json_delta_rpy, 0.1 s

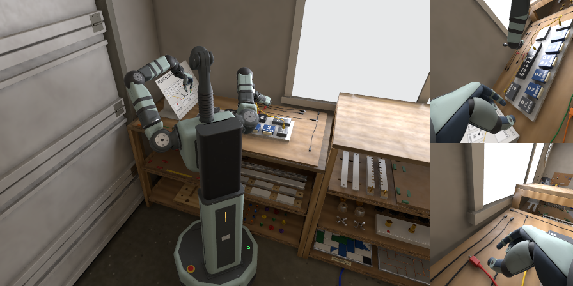R 522 -587 80, 52 -38 -77, -60 -80 0, 12, tips 13 22 104, 13 57 105, 5 37 62, -8 34 55. L 484 -39 308, -1 0 -100, -54 84 1, 13, tips 13 -21 104, 13 -57 105, 5 -37 62, -9 -34 55. Base. Camera -982 333 996, 77 -27 -58, -35 -93 -3

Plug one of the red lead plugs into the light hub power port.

{"right": {"position": {"x": 4.3, "y": -1.4, "z": -2.9}, "rotation": {"roll": 0.0, "pitch": -1.1, "yaw": -1.0}, "grip": 0.09, "thumb": {"thumb_x": -1.0, "thumb_y": -4.9, "thumb_z": 1.0}, "index": {"index_x": -1.0, "index_y": 4.7, "index_z": 1.0}, "middle": {"middle_x": 1.1, "middle_y": 0.0, "middle_z": 0.3}}, "left": {"grip": 0.17}}
